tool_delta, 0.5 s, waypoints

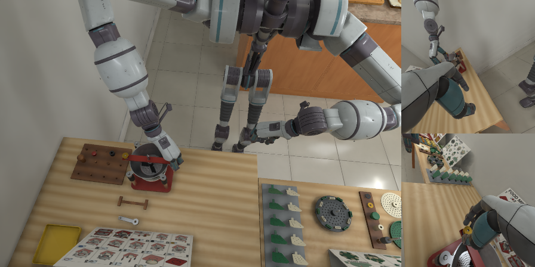R -91 925 402, 0 100 1, 59 1 -81, 23, tips 21 35 153, 34 79 154, 8 78 154. L 286 888 478, -2 100 3, 99 2 -11, 23, tips 21 -28 153, 22 -88 154, 9 -54 93. Base. Camera 1113, 3 87 50, 100 -3 0

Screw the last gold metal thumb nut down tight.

R499499499499500436504t500500500i500501500m500504500 L500499500500500500501t500500500i500500500m500500499 B500500500
